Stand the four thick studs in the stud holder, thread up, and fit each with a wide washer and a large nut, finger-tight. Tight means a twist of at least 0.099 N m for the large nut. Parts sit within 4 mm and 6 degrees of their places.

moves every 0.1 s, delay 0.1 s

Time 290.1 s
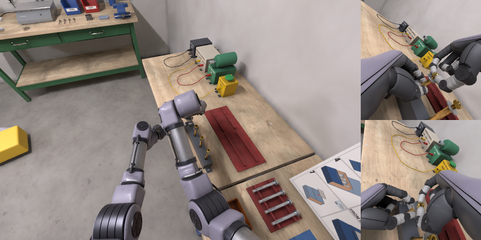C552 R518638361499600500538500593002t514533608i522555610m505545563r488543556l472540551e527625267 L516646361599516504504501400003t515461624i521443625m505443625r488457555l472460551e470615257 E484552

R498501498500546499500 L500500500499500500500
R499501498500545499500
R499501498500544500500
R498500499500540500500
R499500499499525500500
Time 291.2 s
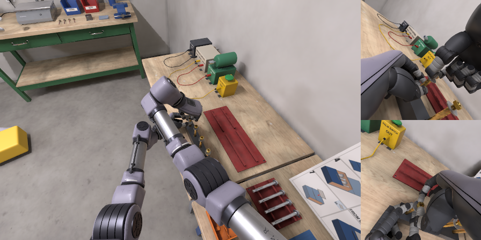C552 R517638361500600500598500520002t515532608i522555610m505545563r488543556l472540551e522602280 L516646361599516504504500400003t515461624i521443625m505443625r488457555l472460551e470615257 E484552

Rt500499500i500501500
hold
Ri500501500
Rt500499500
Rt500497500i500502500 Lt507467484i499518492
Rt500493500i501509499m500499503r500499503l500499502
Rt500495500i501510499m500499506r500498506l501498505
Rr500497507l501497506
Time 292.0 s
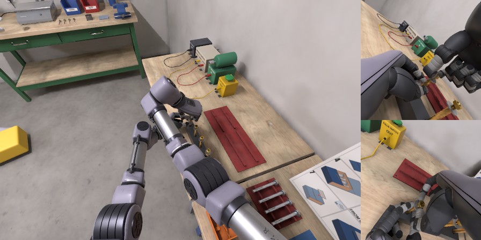C552 R517638360500600500598500520011t515527608i522562609m505544564r488543557l472539552e522601280 L516646361599516504504500400003t515462624i521444625m505443625r488457555l472460551e470615257 E484552

R500501500500497500500t500501501i500502501m500500506r500498506l500498505
R500501500500479500500i500499501m500500506r500499504l500500504
R500500500500461500500
R502501498500452500500m500500503r500500502
R502500499501448500500l500500501
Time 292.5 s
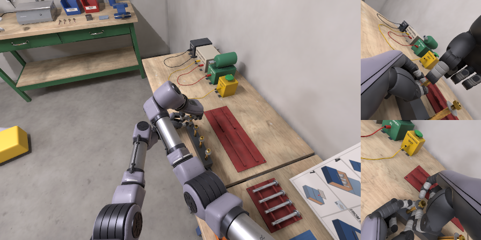C552 R517638361499600499583501556013t515527609i523566610m505544573r489540565l473538559e523611275 L516645361599516504504500400003t516462624i521444625m505443625r488457555l472460551e470615257 E484552

R502500500501448500500
R502500501500449499500
R501501501500449499500
R500501501500448500500
R500500501500449501500
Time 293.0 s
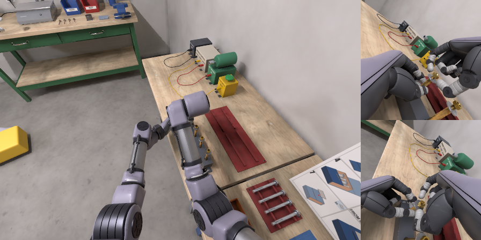C552 R517639361501600500498500600012t515527609i523566610m505544574r489540566l473538559e529627266 L516645361599516504504500400003t516462624i521444625m505443625r488457555l472460551e470615257 E484552

R500500502500449501500
R499500502500447501500
R499500501499448501500
R499499501499448501500
R499499501499449501500
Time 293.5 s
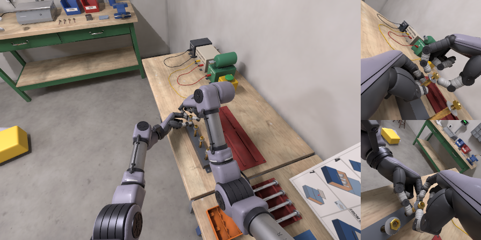C552 R517639362501600501416500554013t515527609i523566610m505544574r489540566l473538559e546625277 L516646361599516504504500400003t516462624i521444625m505443625r488457555l472460551e470615257 E484552

R499499500499451500500
R499500499499453500500
R499499499499467501500
R499499499499487501500 Lt505467484m500520488
hold
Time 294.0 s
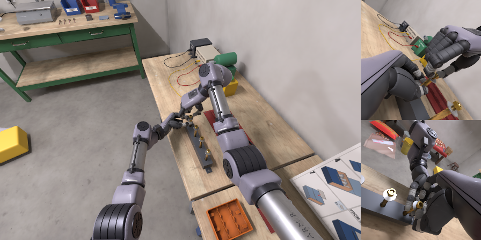C552 R516638362500600500402500480013t515527609i523566610m505544574r489540566l473538559e550604292 L516646361599516504504500400003t516462624i521444625m505443625r488457555l472460551e470615257 E484552

hold
Ri500499500
Rt501504500i500495500
hold
Rt500504500i499495500
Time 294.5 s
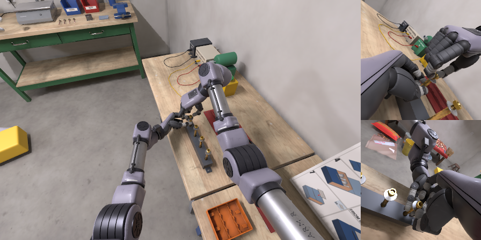C552 R516638362500600500402500480010t515529609i522563610m505544574r489540566l473538559e549603292 L516646361599516504504500400003t515462624i521444625m505443625r488457555l472460551e470615257 E484552

Rt500503500i500494500
Ri500495500
Rt500500499i499494500
Rt500499499i500499499
R500500499t501502499i500497498r500500499
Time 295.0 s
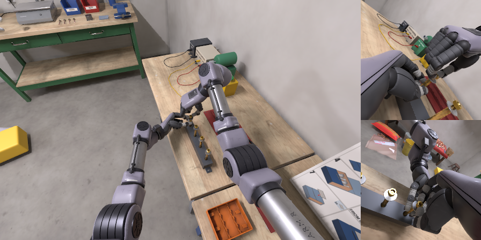C552 R516638362500600500402500480004t515531609i522556611m505544574r489540566l473538559e549603292 L516646361599516504504500400003t515462624i521444625m505443625r488457555l472460551e470615257 E484552

Rt501506497i500495496m500500497r500500497l500500498
Rt501508497i499493496
R501500500500514500500m500500497r500500497l500500497
R502500500500533500500t501508498i499493497m500500497r500500497
R503502499500545500500m500500497l500500498
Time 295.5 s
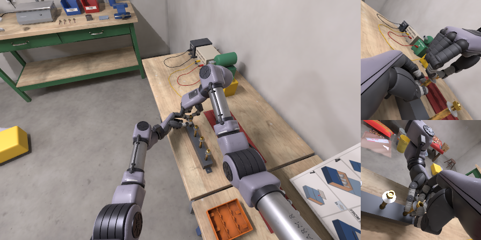C552 R516638362500600500400500495002t515533608i522555609m505544571r489540563l473538557e550607291 L516645361599516504504500400003t515462624i521444625m505444625r488457555l472460551e470615257 E484552

R502502499500550500500m500500497r500500497l500500498
R501501499500551500500t502507497m500500497r500500497l500500498
R501501499500551500500
R501501498500552500500m500500497r500501497l500501498
R501501498500552499500
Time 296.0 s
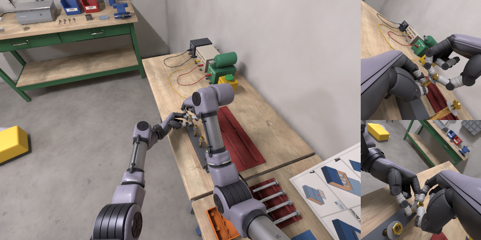C552 R517638362499600500438500579001t514533608i522555610m505544566r489540559l473538554e545627275 L516646361599516504504500400003t515462624i521444625m505443625r488457555l472460551e470615257 E484552

R500501499500552499500m500500497l500501498
R499501499500552499500m500501498r500501499l500501498
R499501498499551498500
R499501498499552498500
R498501498500552498500
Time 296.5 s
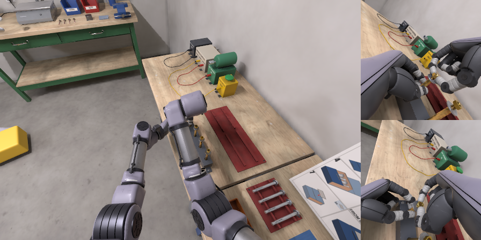C552 R518638361499600500531501595002t514533608i522555610m505545563r488542556l472539551e528626267 L516646361599516504504500400003t515462625i521444625m505443625r488457555l472460551e470615257 E484552

R498501498500552499500
R498501498499552499500
R497501499499549499500
R498500499499540499500
R499500498499520499500
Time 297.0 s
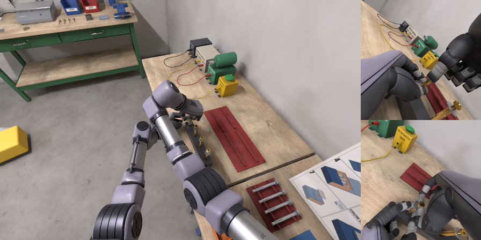C552 R517639361499600501595500530001t513534608i522555610m505545563r488542556l472539551e522609276 L516646361599516504504500400003t515462624i521444625m505443625r488457555l472460551e470615257 E484552

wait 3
Rt502504499i499496498
Rt500501500i500499500
Rt500499500i500501500
hold
R500501499499500500500t500499499i500501499
Rt500498500
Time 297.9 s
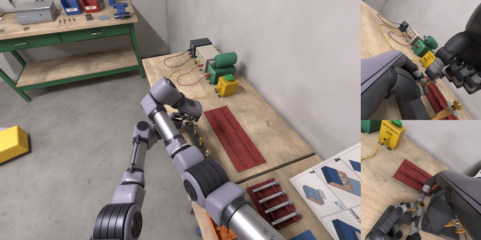C552 R517639360500600501598500520004t513532608i522557610m505545563r488542556l472539551e522602280 L516646361599516504504500400003t515462625i521444625m505443625r488457555l472460551e470615257 E484552

Rt500495500i500504500
Rt501493501i501510500m500499505r500499504l500499504
Rt502495501m500498507r500499505l500498505
Rt502499501i501505500m500498508r500500506l500499506
Rt501501500m500500506r500499506l500499504
